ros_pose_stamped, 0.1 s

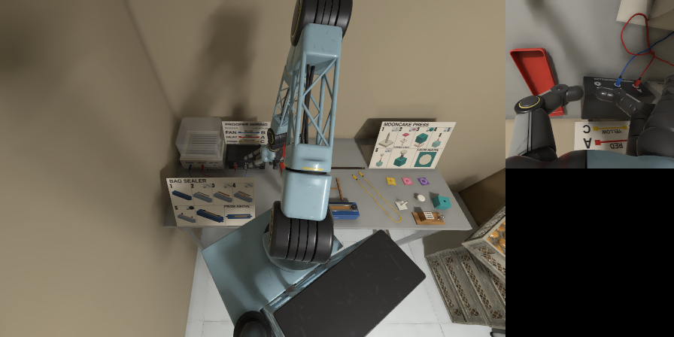R 500 -235 153, 17 5 -98, 44 89 12, 20, tips 0 -22 158, 30 125 157, 0 20 160, -30 122 160. Base. Head -32 57. Camera 0 166 1097, 46 -28 -84, -52 -85 0
pose: {position: {x: 0.5004, y: -0.2349, z: 0.1535}, orientation: {x: 0.231, y: 0.969, z: 0.042, w: 0.076}}
gripper: {position: 0.0195}
thumb: {thumb_x: 0.0000, thumb_y: -0.0225, thumb_z: 0.1578}
index: {index_x: 0.0303, index_y: 0.1247, index_z: 0.1566}
middle: {middle_x: 0.0000, middle_y: 0.0204, middle_z: 0.1600}
ring: {ring_x: -0.0303, ring_y: 0.1216, ring_z: 0.1598}
base: {forward: 0.0000, left: 0.0000, turn_left: 0.000}
head: {pan: -0.551, tilt: 1.000}

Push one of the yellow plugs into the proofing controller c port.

pose: {position: {x: 0.4781, y: -0.2742, z: 0.1548}, orientation: {x: 0.220, y: 0.972, z: 0.036, w: 0.069}}
gripper: {position: 0.0192}
thumb: {thumb_x: 0.0000, thumb_y: -0.0224, thumb_z: 0.1578}
index: {index_x: 0.0303, index_y: 0.1248, index_z: 0.1566}
middle: {middle_x: 0.0000, middle_y: 0.0201, middle_z: 0.1598}
ring: {ring_x: -0.0303, ring_y: 0.1259, ring_z: 0.1556}
